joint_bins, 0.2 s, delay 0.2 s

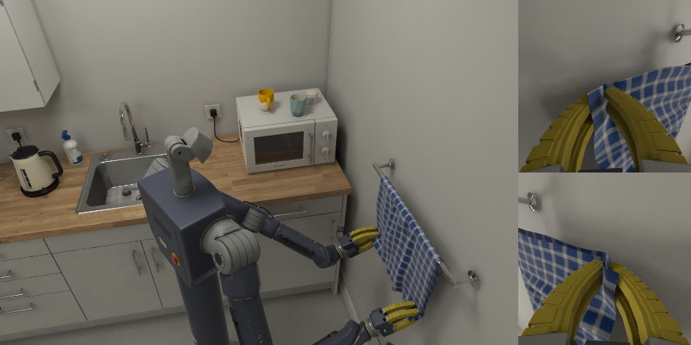R joints -12 24 12 98 53 39 -142, 508 -595 946, 78 -45 43, 38 -21 -90, 1. L joints 44 -14 -81 45 65 63 -149, 687 -284 951, 79 -44 42, -37 21 91, 1. Camera -364 -940 2176, 46 64 -61, 79 -61 -5

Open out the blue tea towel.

128 128 127 126 127 129 129 2 128 127 127 125 127 129 130 5
